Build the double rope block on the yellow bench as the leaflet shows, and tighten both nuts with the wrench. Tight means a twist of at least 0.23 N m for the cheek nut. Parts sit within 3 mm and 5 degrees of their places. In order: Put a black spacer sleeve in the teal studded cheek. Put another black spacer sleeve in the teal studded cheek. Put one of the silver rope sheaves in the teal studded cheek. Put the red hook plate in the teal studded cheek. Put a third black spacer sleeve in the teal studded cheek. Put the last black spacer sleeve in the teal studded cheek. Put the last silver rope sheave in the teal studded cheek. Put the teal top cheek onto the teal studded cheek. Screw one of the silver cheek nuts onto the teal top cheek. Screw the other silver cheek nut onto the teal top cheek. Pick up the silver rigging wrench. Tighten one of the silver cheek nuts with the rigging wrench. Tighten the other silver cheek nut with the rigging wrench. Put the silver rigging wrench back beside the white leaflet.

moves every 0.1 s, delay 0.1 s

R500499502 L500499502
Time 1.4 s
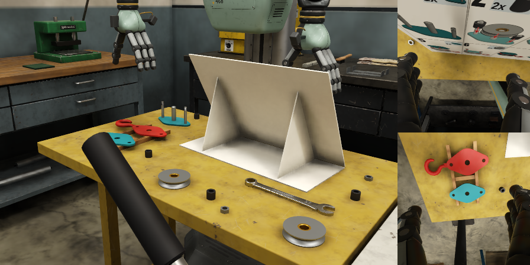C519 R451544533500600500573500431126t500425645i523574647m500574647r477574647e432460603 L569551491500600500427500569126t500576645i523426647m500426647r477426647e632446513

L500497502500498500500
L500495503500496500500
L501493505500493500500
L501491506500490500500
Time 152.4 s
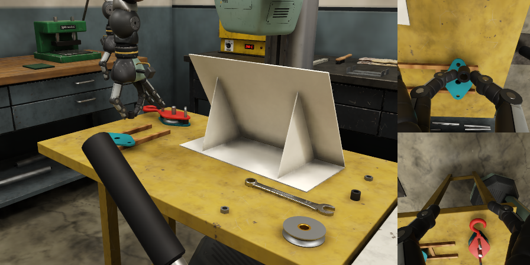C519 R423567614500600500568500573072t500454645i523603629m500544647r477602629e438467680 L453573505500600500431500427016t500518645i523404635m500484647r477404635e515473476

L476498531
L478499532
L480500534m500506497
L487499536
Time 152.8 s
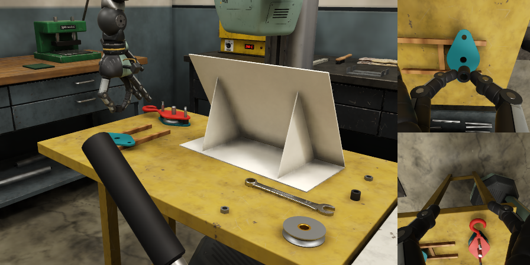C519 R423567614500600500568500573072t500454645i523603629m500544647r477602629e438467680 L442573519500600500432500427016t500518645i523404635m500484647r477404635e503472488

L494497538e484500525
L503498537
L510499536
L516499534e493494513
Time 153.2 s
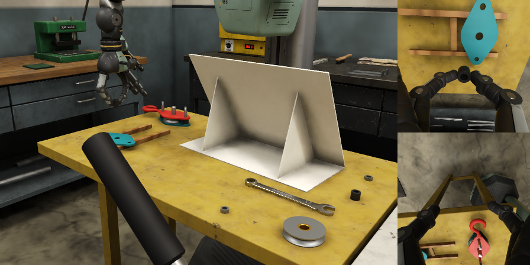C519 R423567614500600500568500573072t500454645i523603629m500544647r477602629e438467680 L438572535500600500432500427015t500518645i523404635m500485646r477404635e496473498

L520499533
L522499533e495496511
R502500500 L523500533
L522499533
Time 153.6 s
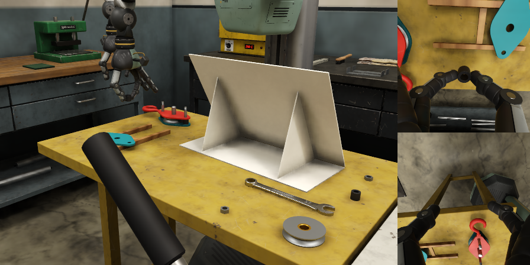C519 R423567614500600500568500573072t500454645i523603629m500544647r477602629e438467680 L446573550500600500431500427015t500518645i523404635m500485646r477404635e494471502

L522499534
L522499533
L522499532e493496519
L522499531e493490522
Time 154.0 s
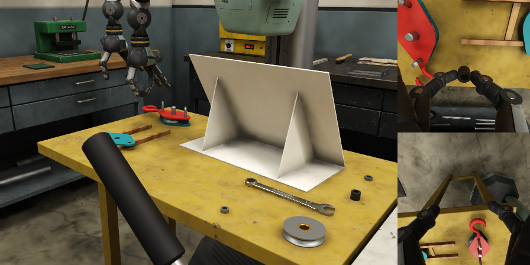C519 R423567614500600500568500573072t500454645i523603629m500544647r477602629e438467680 L455572565500600500432499427015t500518645i523404635m500485646r477404635e492472508

L522499531
L521499529
L518500525
L514503519
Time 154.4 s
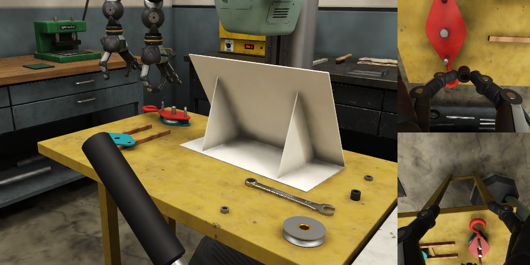C519 R423567614500600500568500573072t500454645i523603629m500544647r477602629e438467680 L464572579500600500431500427015t500518645i523404635m500485646r477404635e489470516

L510506514
L506508508
L503508502
L502505499
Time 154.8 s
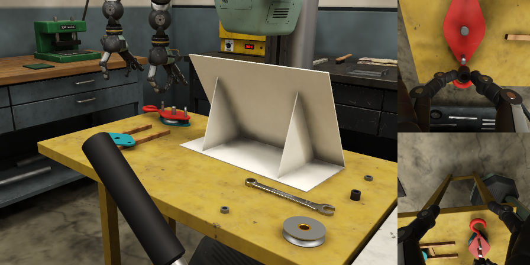C519 R423567614500600500568500573072t500454645i523603629m500544647r477602629e438467680 L468575586500600500431500427015t500518645i523404635m500485646r477404635e487472521

hold
hold
L501499500
hold
L501501500
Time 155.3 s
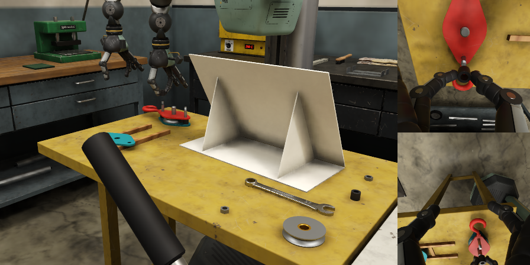C519 R423567614500600500568500573072t500454645i523603629m500544647r477602629e438467680 L468577586500600500431500427015t500518645i523404635m500485646r477404635e487473521

L501502500
L502504500
L502506500
L502507500
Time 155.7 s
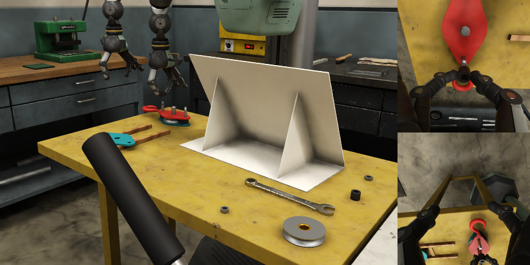C519 R423567614500600500568500573072t500454645i523603629m500544647r477602629e438467680 L468578586500600500431500427015t500518645i523404635m500485646r477404635e487474522

L502506500
L502505500
L501504500
Lm500505499
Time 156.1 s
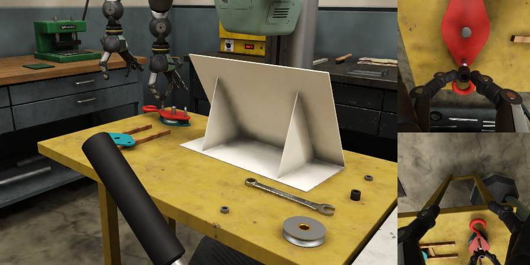C519 R423567614500600500568500573072t500454645i523603629m500544647r477602629e438467680 L468581586500600500431500427015t500518645i523404635m500485646r477404635e487476522

hold
hold
hold
L502499499
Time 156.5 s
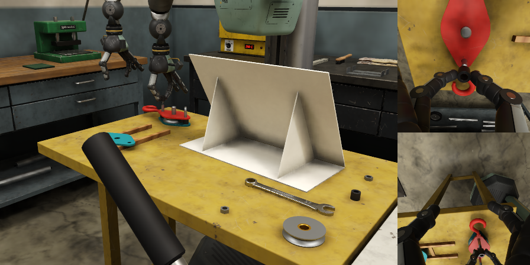C519 R423567614500600500568500573072t500454645i523603629m500544647r477602629e438467680 L468582586500600500431500427016t500518645i523404635m500484646r477404635e487477522

L502499498
L502499498e500496501
hold
hold
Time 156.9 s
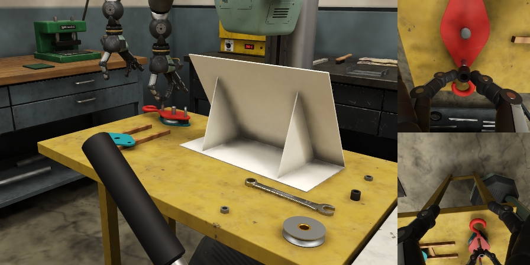C519 R423567614500600500568500573072t500454645i523603629m500544647r477602629e438467680 L468582586500600500431500427016t500518645i523404635m500484646r477404635e487476522

hold
L501500500
L501501500
L502502500
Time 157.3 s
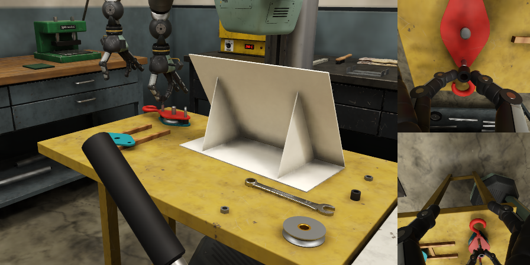C519 R423567614500600500568500573072t500454645i523603629m500544647r477602629e438467680 L468582586500600500431500427016t500518645i523404635m500484646r477404635e487476522

L502503500
L501503500
L501503500
L502503500
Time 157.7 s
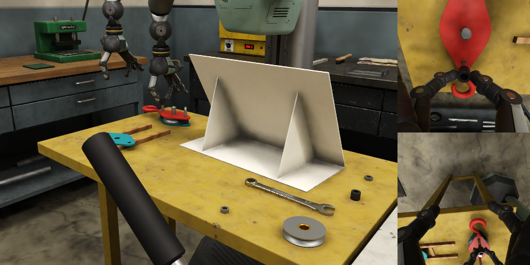C519 R423567614500600500568500573072t500454645i523603629m500544647r477602629e438467680 L468583586500600500432500427016t500518645i523404635m500484646r477404635e486477523

L502503500
L502503500
L502503499
hold
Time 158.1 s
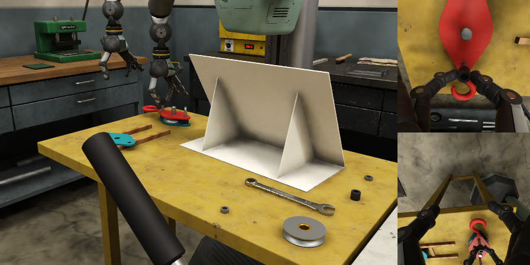C519 R423567614500600500568500573072t500454645i523603629m500544647r477602629e438467680 L468585586500600500431500427016t500518645i523404635m500484646r477404635e486478523

hold
hold
L501501500
L501503500
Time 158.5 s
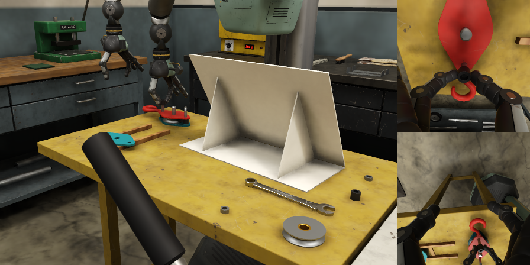C519 R423567614500600500568500573072t500454645i523603629m500544647r477602629e438467680 L468585586500600500431500427016t500518645i523404635m500484646r477404635e486478523

L501506499
L501507499
L501507499
L501506499
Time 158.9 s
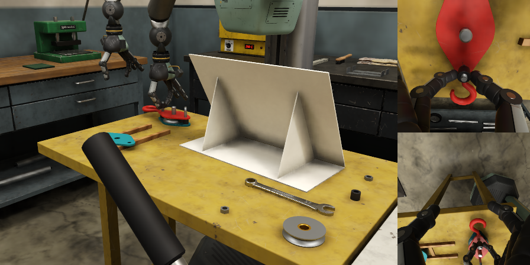C519 R423567614500600500568500573072t500454645i523603629m500544647r477602629e438467680 L468588586500600500431500427016t500518645i523404635m500484646r477404635e486480524

L502505500
L502503499
L502502499
L502502499
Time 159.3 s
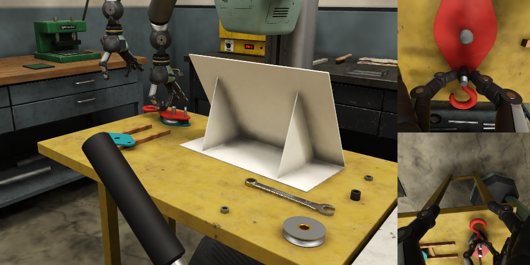C519 R423567614500600500568500573072t500454645i523603629m500544647r477602629e438467680 L468591586500600500431500427016t500518645i523404635m500484646r477404635e486482524

hold
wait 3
L501500499t500497500m500504499
Lt500499500m500501500
Lt500501500m500499500
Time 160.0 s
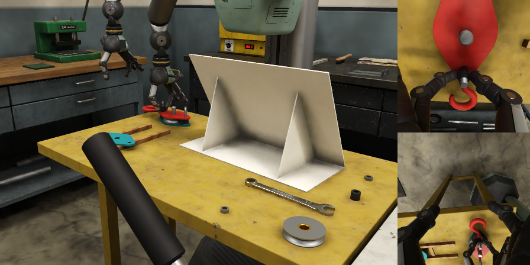C519 R423567614500600500568500573072t500454645i523603629m500544647r477602629e438467680 L468591586500600500431500427016t500518645i523404635m500484647r477404635e486482524

hold
Lt500502500m500499500
hold
Lt500503500m500497500
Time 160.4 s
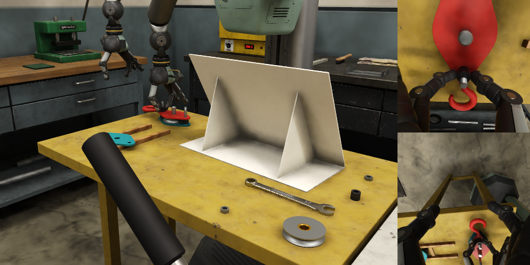C519 R423567614500600500568500573072t500454645i523603629m500544647r477602629e438467680 L468591586500600500431500427018t500519645i523404635m500483647r477404635e486482524

Lt500506500i500498498m500492500r500498498
Lt500506500i500496497m500491500r500496496
Li500495496m500491500
Li500496496r500496497
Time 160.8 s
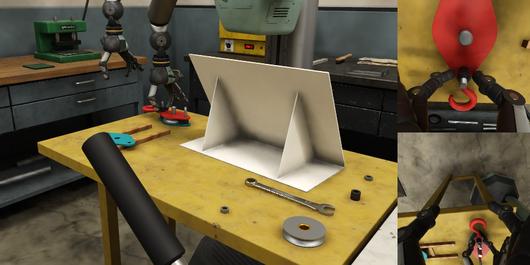C519 R423567614500600500568500573072t500454645i523603629m500544647r477602629e438467680 L468591586500600500431500427028t500523645i523402634m500477647r477404635e486482524

Li500497497m500499500r500497498
Lm500502500r500496497
Lm500503500r500496496
Li500497498r500496496
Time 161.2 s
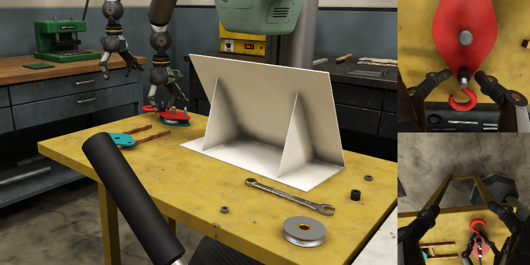C519 R423567614500600500568500573072t500454645i523603629m500544647r477602629e438467680 L468591586500600500431500427034t500526645i523401632m500474647r477401633e486482524

Lr500496496
Li500496496r500496496
L501498500i500498498
L502494500
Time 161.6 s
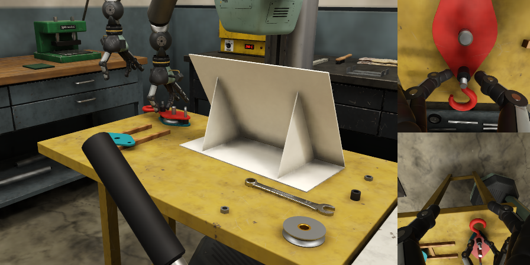C519 R423567614500600500568500573072t500454645i523603629m500544647r477602629e438467680 L468591586500600500431500427033t500526645i523398630m500475647r477402633e486482524

L502489500
L501482500
L501476499r500496496
L500471496
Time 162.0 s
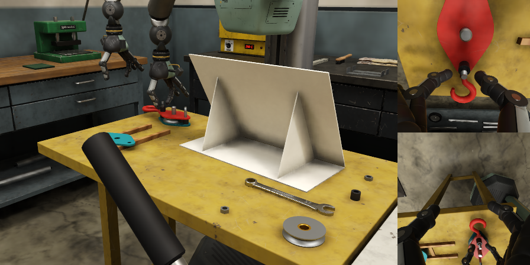C519 R423567614500600500568500573072t500454645i523603629m500544647r477602629e438467680 L468585586500600500431500427033t500526645i523398629m500475647r477402633e486479523

L497468493
L490471480
L483476467r500494494
L479485460e510485478
